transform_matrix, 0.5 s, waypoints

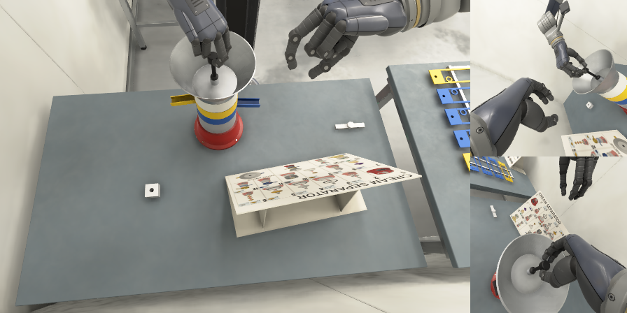R 390 24 360, 2 2 -100, 61 79 3, 22, tips 16 26 125, 24 61 126, 6 64 125, -10 42 56, -22 42 51. L 461 201 452, 43 -39 -81, 0 90 -44, 30, tips 15 -24 124, 24 -69 125, 6 -70 125, -10 -41 66, -21 -39 60. Base. Camera 760 130 791, -33 -4 -94, -18 98 2
right matrix: -0.794 0.607 0.022 0.390 0.608 0.794 0.024 0.024 -0.003 0.033 -0.999 0.360; gripper: 0.022; thumb: 0.016 0.026 0.125; index: 0.024 0.061 0.126; middle: 0.006 0.064 0.125; ring: -0.010 0.042 0.056; little: -0.022 0.042 0.051
left matrix: -0.905 -0.004 0.426 0.461 -0.189 0.900 -0.393 0.201 -0.382 -0.436 -0.815 0.452; gripper: 0.030; thumb: 0.015 -0.024 0.124; index: 0.024 -0.069 0.125; middle: 0.006 -0.070 0.125; ring: -0.010 -0.041 0.066; little: -0.021 -0.039 0.060
base: 0.000 0.000 0.000

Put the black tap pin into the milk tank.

right matrix: -0.794 0.607 0.023 0.390 0.607 0.794 0.023 0.024 -0.004 0.033 -0.999 0.445; gripper: 0.061; thumb: 0.016 0.009 0.125; index: 0.024 0.084 0.126; middle: 0.006 0.084 0.125; ring: -0.010 0.041 0.063; little: -0.021 0.040 0.056
left matrix: -0.905 -0.001 0.425 0.461 -0.186 0.900 -0.394 0.201 -0.383 -0.435 -0.815 0.451; middle: 0.007 -0.069 0.125; ring: -0.010 -0.041 0.067; little: -0.022 -0.039 0.059
base: 0.000 0.000 0.001
